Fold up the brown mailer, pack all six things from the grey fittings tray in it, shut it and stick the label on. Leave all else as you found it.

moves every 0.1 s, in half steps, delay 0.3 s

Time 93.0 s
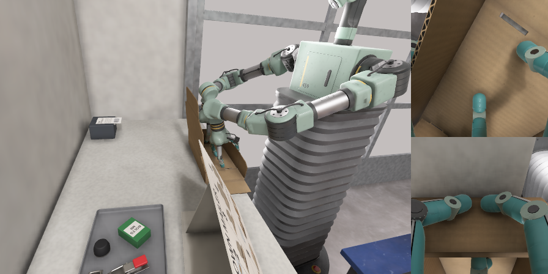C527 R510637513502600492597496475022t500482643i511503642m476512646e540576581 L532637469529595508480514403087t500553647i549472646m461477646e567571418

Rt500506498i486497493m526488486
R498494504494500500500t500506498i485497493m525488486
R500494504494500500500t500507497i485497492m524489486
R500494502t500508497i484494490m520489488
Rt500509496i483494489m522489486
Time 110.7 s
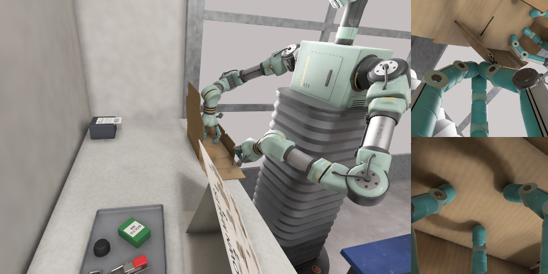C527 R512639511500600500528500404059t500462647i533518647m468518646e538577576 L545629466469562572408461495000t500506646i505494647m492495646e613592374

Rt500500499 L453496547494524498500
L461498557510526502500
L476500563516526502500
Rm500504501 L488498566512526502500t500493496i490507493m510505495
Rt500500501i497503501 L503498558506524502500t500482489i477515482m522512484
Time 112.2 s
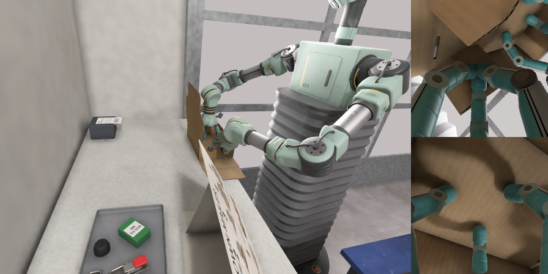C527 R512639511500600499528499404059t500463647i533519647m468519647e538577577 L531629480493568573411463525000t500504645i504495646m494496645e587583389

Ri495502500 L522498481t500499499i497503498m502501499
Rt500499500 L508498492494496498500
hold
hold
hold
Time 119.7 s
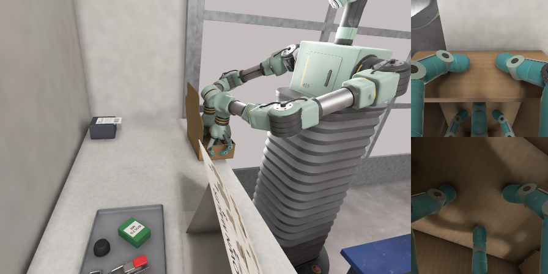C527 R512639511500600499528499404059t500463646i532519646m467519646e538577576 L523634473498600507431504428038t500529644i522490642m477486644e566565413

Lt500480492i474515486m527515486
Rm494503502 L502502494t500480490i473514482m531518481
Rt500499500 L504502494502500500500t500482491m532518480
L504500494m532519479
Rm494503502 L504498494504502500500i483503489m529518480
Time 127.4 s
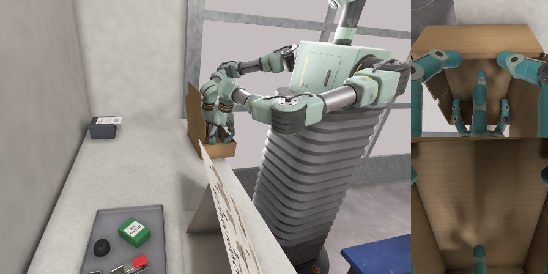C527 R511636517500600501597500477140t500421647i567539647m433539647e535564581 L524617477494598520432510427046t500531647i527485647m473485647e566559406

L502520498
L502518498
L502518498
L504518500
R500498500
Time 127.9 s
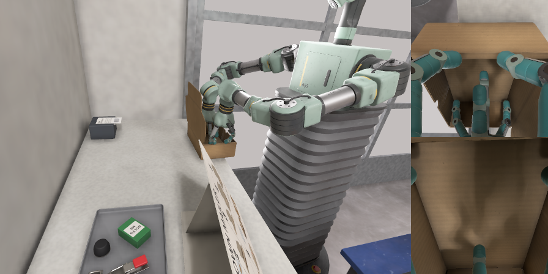C527 R511636517500600501597500477140t500421647i567539647m433539647e535564581 L525620479494598520433511427045t500530647i526484646m473485647e566561407

Li500502501
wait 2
L504490494
L508462488t500505501i504501502m497498500
L527434475500490498500t500506501
L549412457498480498500t500503500i503498500
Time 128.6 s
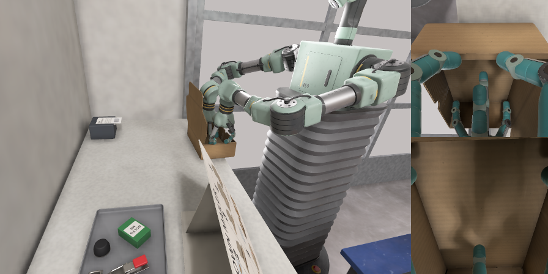C527 R511636517500600501597500477140t500421647i567539647m433539647e535564581 L525620479493598519433510427045t500530646i526484646m473485647e566561408

L570416434494472496500
L578428416494470494500
L580440400494470494500e542474407
L581452390494470494500
L581460382494470494500
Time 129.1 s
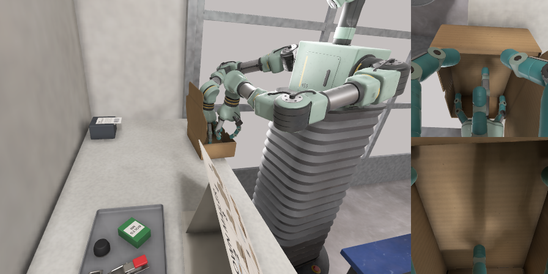C527 R510636517500600500597500477140t500421647i567539647m433539647e535564581 L530609473493598518439510421052t500534647i529484647m471483647e567555400

L581466378492470492500
L581470376492470492500
L581472374492470492500
L581476376494470494500
L579480376494470494500
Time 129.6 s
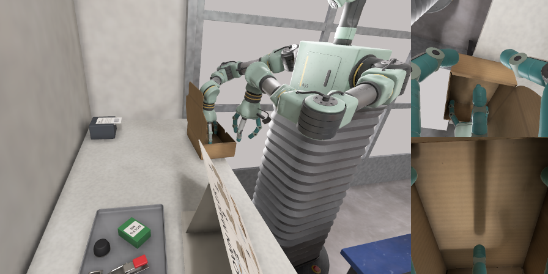C527 R510636517500600501597500477140t500421647i567539647m433539647e535564581 L546599451493599512458508410053t500534647i530483647m470483647e577550379

L573482382494470494500
L569486388492470494500
L563488398492470494500
L556490409492470494500
L546490425492470494500
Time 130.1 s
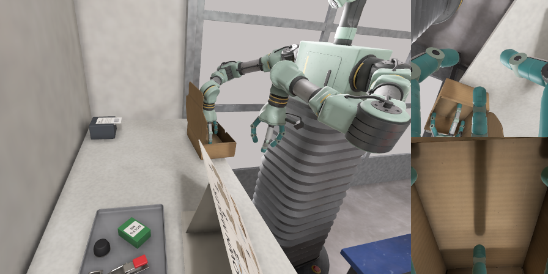C527 R511636517500600501597500477140t500421647i567539647m433539647e535564582 L561595425495600507478506403053t500534647i530483647m470483647e597546360

L535492441494472494500
L523494463496480496500
hold
hold
hold
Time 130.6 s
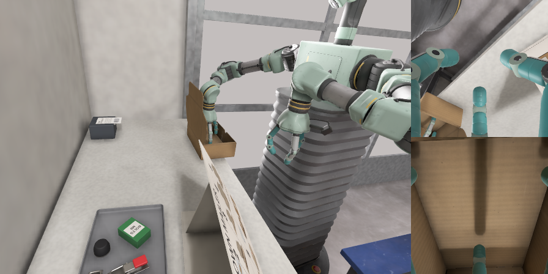C527 R511636517500600501597500477140t500421647i567539647m433539647e535564581 L571593407499600501499501400053t500534647i530483647m470483647e614542350

L502498500
hold
R504498502
R506498506 B501501502
R508498514500502500500 B503502504
R511496520 B504502506
R513496528500504500500 B505503508
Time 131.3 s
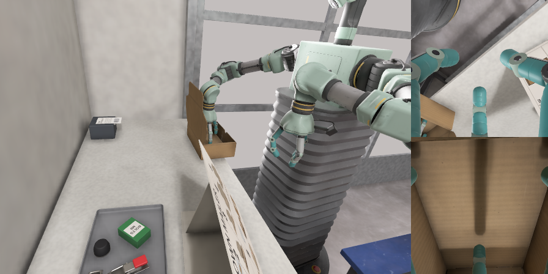C527 R511636517500600501597500477140t500421647i567539647m433539647e535564581 L573593404500600501504501400053t500534647i530483647m470483647e616542349

R517498537500504500500 B507504510
R520498545500506500500 B508505512
R524498551500506500500 B509506514
R527498558500508500500 B510507516
R530496562500508500500 B511507517
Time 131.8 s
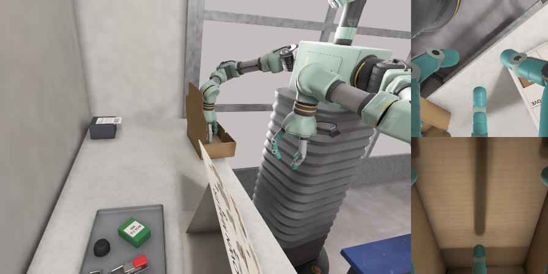C527 R510636516500600500597500477140t500421647i567539647m433539647e533563581 L573593401500600500506500400053t500534647i530483647m470483647e618542347

R533496567500510500500 B512507518
R533496573500510500500 B513508519
R536498578500510500500 B513509520
R536498581500510500500 B514509521
R539496582500510500500 B514509522
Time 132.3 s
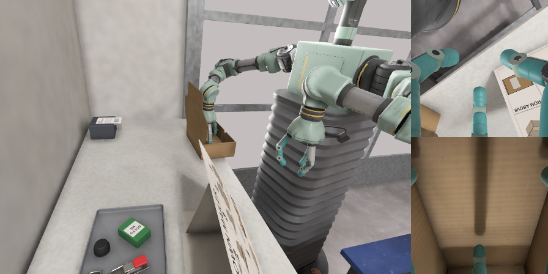C527 R510636515500600500597500478140t500421647i567539647m433539647e531560580 L575593392500600501512501401053t500534647i530483647m470483647e622542340

R540496585500512500500 B514509522
R540498586500512500500 B514509522
R541498587500512500500 B515509522
R540498586500510500500 B515510522
R537496584502510500500 B514509522
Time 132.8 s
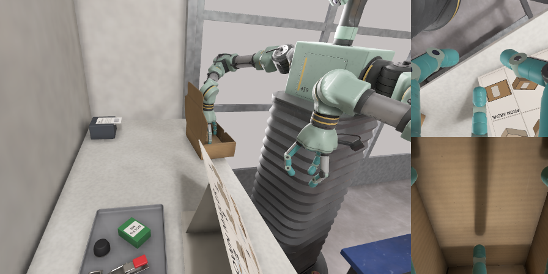C527 R510636515500600500598500478140t500421647i567539647m433539647e528552578 L578593380500600501520501402053t500534647i530483647m470483647e629542333

R538496581502510500500 B513509521
R536496577500510500500 B513508520
R535498576500510500500 B512508519
R532498570500510500500 B511507518
R530498566500510500500 B511507516
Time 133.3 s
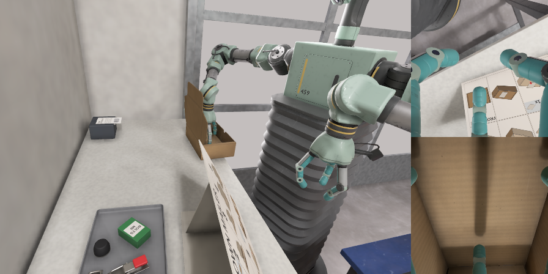C527 R509636514500600501598500478140t500421647i567539647m433539647e525539572 L581593368500600501528501404053t500534647i530483647m470483647e637542325

R527496559500508500500 B510506515
R524496554500508500500 B509506513
R522496548 B507505511
R520496541500504500500 B506504509
R516498531500504500500 B505503508
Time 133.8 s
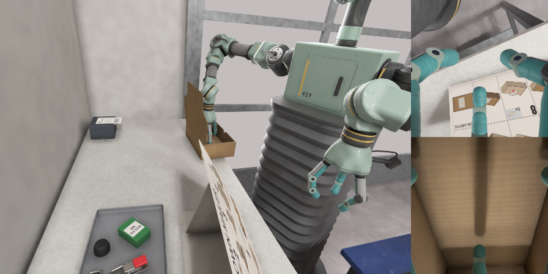C527 R510636515500600501598500478140t500421647i567539647m433539647e522528564 L585593359500600500534501406053t500534647i530483647m470483647e643542319

R513498524 B504502505
R507498515 B502501503
hold
hold
hold
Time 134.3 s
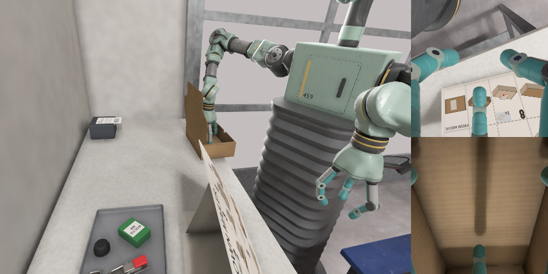C527 R510636515500600501597500478140t500421647i567539647m433539647e520523559 L588593354500600500537501407053t500534647i530483647m470483647e647542317

hold
hold
R497498518500494500500
R490500537498490499500
R480500548
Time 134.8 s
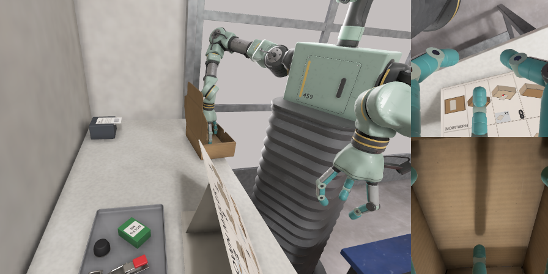C527 R510636516500600501597500478140t500421647i567539647m433539647e520522559 L588593354500600500537500407053t500534647i530483647m470483647e647542317

R467500547
R454498547500500500500
R440498550500504500500
R429496558
R420496564499504502500
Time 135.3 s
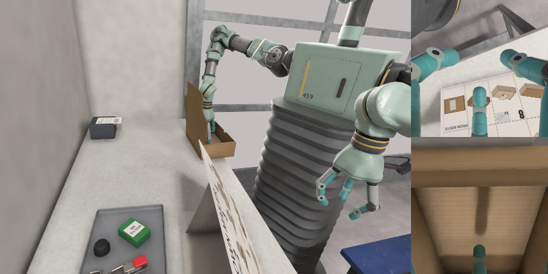C527 R507636522500600500598500482140t500422647i567539647m433539647e522519560 L588593354500600500537500407053t500534647i530483647m470483647e647542317

R417496571501504503500
R415496572501504503500
R413496572500506500500
R414496568
R420496564500504500500
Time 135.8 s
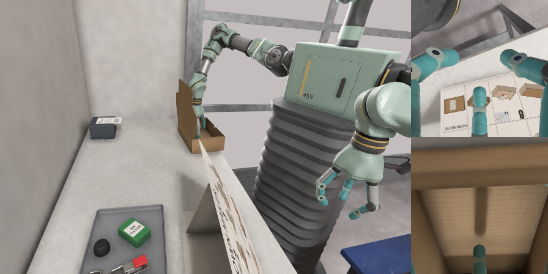C527 R493636534500600500598500480140t500422647i567539647m433539647e521518559 L587593354500600500537500407053t500534647i530483647m470483647e647542317

R428496560
R440496552501504503500t500500499
R452492542t500504500i497498500m503498500
R479474522t500512500i490494500m510495500
R500454504t500512500i490494500m510495500
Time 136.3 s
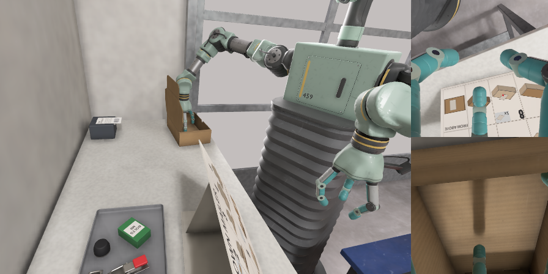C527 R476636549501600500597499476140t500422647i567539647m433539647e519523559 L588593354500600500537500407053t500534647i530483647m470483647e647542317

R517434496t500509500i491495500m509495500
R520426493500500500500t500505500i491495500m509495500e527450513
R518422492t500504500i490495500m509494500e531452514
R515426493t500505500i490495500m509495500e528456511
R510444495t500507500i490495500m509495500
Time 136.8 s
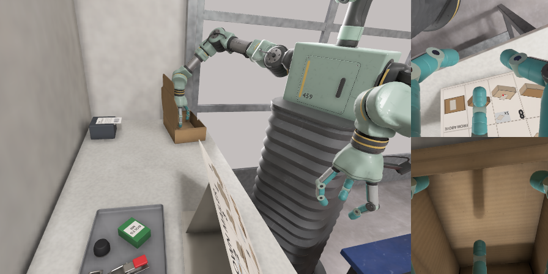C527 R471631553500600500597500475116t500434647i557533647m443533647e520521559 L587593354500600500537500407053t500534647i530483647m470483647e647542317

Rt500508500i490494500m510495500
Rt500508500i496497500m504498500
Rt500508500i496497500m504497500
Rt500508500m503498500
Rt500499500i495497499m504497499
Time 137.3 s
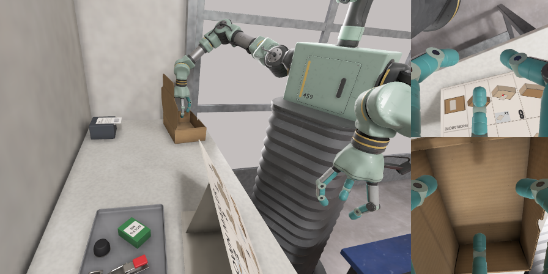C527 R473618552500600500597500475089t500443647i543525647m456526647e525512561 L588593354500600500537500407053t500534647i530483647m470483647e647542317

Rt500511498i482490495m519489495
R504496500t500504499i496498499m504497499
Rt500516498i487492497m514492497
Rt500498501i510506502m490506502
Ri509505502
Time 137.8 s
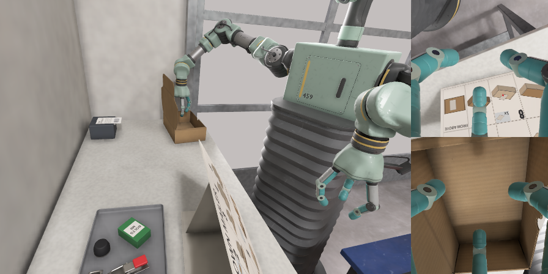C527 R473618552500600500597500475071t500451647i535520646m464521646e525512561 L588593354500600500537500407053t500534647i530483647m470483647e647542317

hold
hold
hold
hold
R534492472
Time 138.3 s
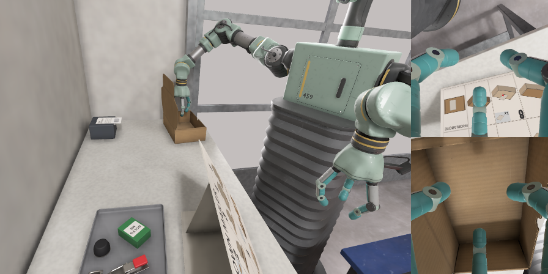C527 R473618552500600500597500475071t500456647i537521647m462522646e525512561 L588593354500600500537500407053t500534647i530483647m470483647e647542317

R566488446
R589484418
R592484404499500502500
R588484392497500503500e508472495
R580486385494500504500e503486497
R570488377492502505500
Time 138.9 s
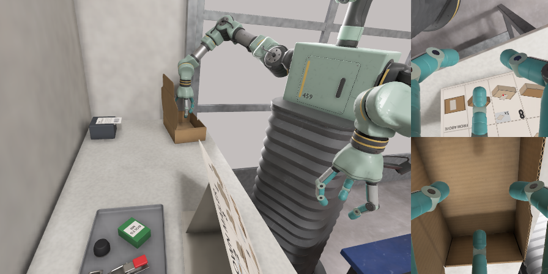C527 R481617545500600500597500475074t500455647i539522647m461523646e528507561 L587593354500600500537500407053t500534647i530483647m470483647e647542317

R560490371491502507500
R548490362491502507500
R538490356491500507500
R524492351491500507500
R513492349493500508500
